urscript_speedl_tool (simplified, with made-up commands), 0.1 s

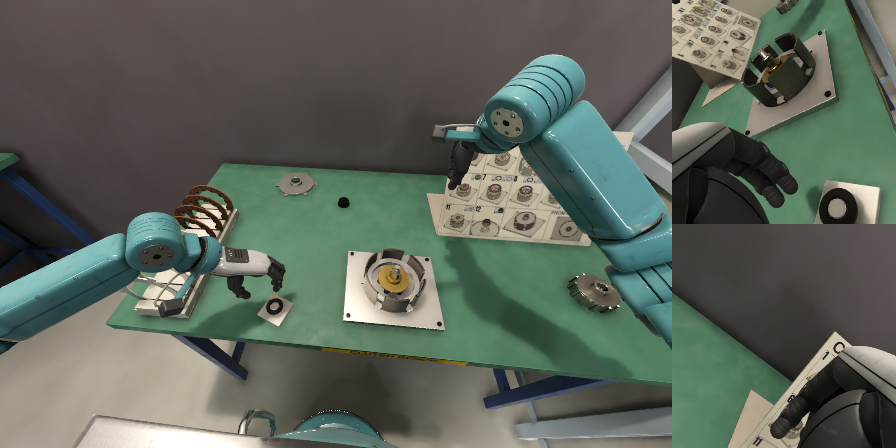R 238 298 400, 2 100 4, 27 -4 96, 9, tips 15 30 125, 15 63 126, 6 44 74. L -161 471 244, 0 100 -1, -92 0 -40, 45, tips 15 -17 125, 24 -77 125, 7 -77 126. Base. Camera 546, 0 74 68, 100 0 0

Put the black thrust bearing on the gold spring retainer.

right: speedl(in_tool([0.000, 0.000, 0.000, 0.00, 0.00, 0.00]), a=5)
right: rq_move(232)
right: set_thumb([0.000, 0.000, 0.000])
right: set_index([0.000, 0.000, 0.000])
right: set_middle([0.000, 0.000, 0.000])
left: speedl(in_tool([0.061, -0.038, 0.050, 0.00, 0.00, 0.00]), a=5)
left: rq_move(134)
left: set_thumb([0.000, 0.000, 0.000])
left: set_index([0.000, 0.000, 0.000])
left: set_middle([0.000, 0.000, 0.000])
set_base([0.000, 0.000, 0.00])
